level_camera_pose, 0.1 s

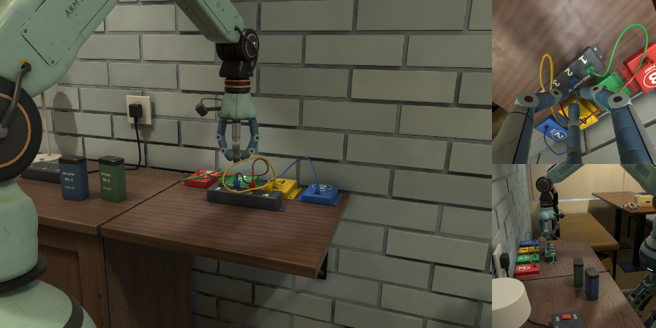R -18 243 974, 0 100 1, 4 -1 100, 20, tips 0 -18 147, 16 9 147, -15 9 146. Base. Camera 1159, 0 26 97, 100 -1 0
R496561494500600501504499600020t500500500i500500500m500500500 B500500500

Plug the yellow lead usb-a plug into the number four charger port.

R496556494500600500504499600020t500499501i500500499
